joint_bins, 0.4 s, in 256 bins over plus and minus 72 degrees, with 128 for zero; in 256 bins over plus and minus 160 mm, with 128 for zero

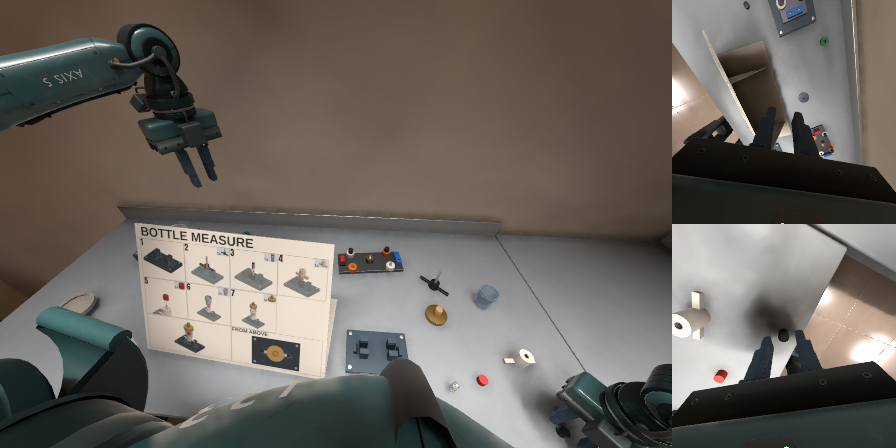R joints 72 87 -109 125 -115 62 -91, 276 -368 30, -1 -1 -100, -69 -72 1, 32. L joints 127 66 -113 93 -75 100 93, 441 396 335, -1 0 -100, 93 -38 -1, 24. Torso joints 483. Base. Head 15 41. Camera 111 22 569, 73 20 -66, 26 -97 0

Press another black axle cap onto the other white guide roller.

126 126 127 125 126 125 129 73 128 128 128 128 128 128 128 55 128 128 128 128 128 128
